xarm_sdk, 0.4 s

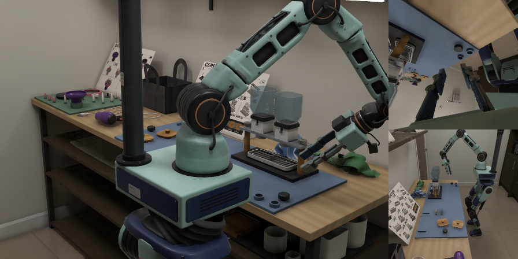R 416 -31 151, -29 66 -69, -68 -65 -34, 43. Base. Camera -714 -842 669, 62 73 -30, 76 -65 1
arm.set_servo_cartesian([416.1, -30.9, 151.2, -153.9, 40.0, -28.9])
arm.set_gripper_position(266)
base.move(0.0, 0.0, 0.0)

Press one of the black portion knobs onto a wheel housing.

arm.set_servo_cartesian([408.4, -24.5, 120.2, -157.8, 54.8, -40.2])
base.move(0.0, 0.1, 0.0)
